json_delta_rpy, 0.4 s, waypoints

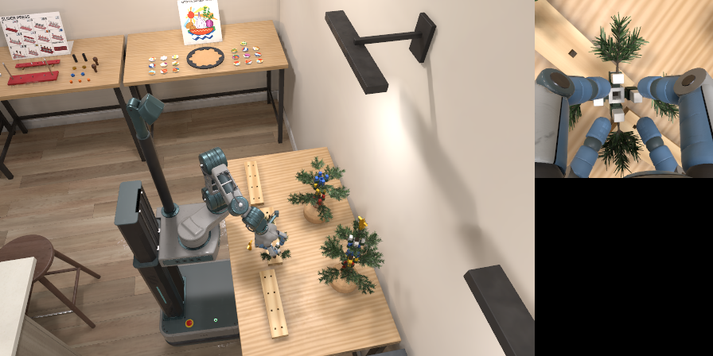R 424 -133 147, 32 3 -95, 1 -100 -3, 47, tips 0 -32 157, 33 0 157, 0 34 157, -34 0 157. Base. Camera 303 -984 1665, 7 63 -77, 99 -12 -1

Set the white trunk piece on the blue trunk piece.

{"arm": {"position": {"x": 3.2, "y": 6.2, "z": -47.7}, "rotation": {"roll": 0.4, "pitch": -0.1, "yaw": -0.4}, "thumb": {"thumb_x": 0.0, "thumb_y": -0.6, "thumb_z": 0.2}, "index": {"index_x": -0.8, "index_y": 0.0, "index_z": -0.2}, "middle": {"middle_x": 0.0, "middle_y": -0.2, "middle_z": 0.4}, "ring": {"ring_x": 1.0, "ring_y": 0.0, "ring_z": -0.2}}}
